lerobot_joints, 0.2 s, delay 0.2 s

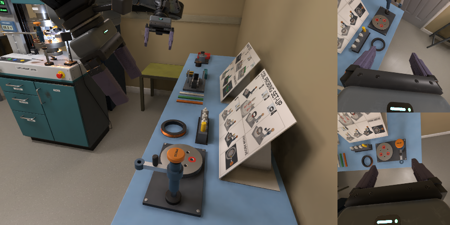R joints 46 117 -49 123 -51 16 -71, 373 -508 364, 44 16 -88, 8 -99 -14, 94. L joints 65 41 -63 141 -65 -13 -74, 314 -26 343, 9 -71 -69, -96 -24 11, 94. Torso joints 555. Base. Camera 535 -866 532, -16 84 -52, 98 21 3
{"right_j1.pos": 46.1, "right_j2.pos": 116.9, "right_j3.pos": -49.4, "right_j4.pos": 122.9, "right_j5.pos": -50.6, "right_j6.pos": 16.0, "right_j7.pos": -70.6, "right_grip.pos": 100, "left_j1.pos": 65.1, "left_j2.pos": 40.6, "left_j3.pos": -63.2, "left_j4.pos": 140.6, "left_j5.pos": -64.7, "left_j6.pos": -12.9, "left_j7.pos": -74.3, "left_grip.pos": 100, "t1.pos": 555.0, "forward.pos": 0.0, "left.pos": 0.0, "turn_left.pos": 0.0}

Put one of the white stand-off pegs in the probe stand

{"right_j1.pos": 46.1, "right_j2.pos": 116.9, "right_j3.pos": -49.4, "right_j4.pos": 123.0, "right_j5.pos": -50.6, "right_j6.pos": 16.0, "right_j7.pos": -70.6, "right_grip.pos": 100, "left_j1.pos": 65.1, "left_j2.pos": 40.7, "left_j3.pos": -63.2, "left_j4.pos": 140.6, "left_j5.pos": -64.8, "left_j6.pos": -12.8, "left_j7.pos": -74.3, "left_grip.pos": 100, "t1.pos": 555.0, "forward.pos": -18.2, "left.pos": -113.5, "turn_left.pos": -0.1}
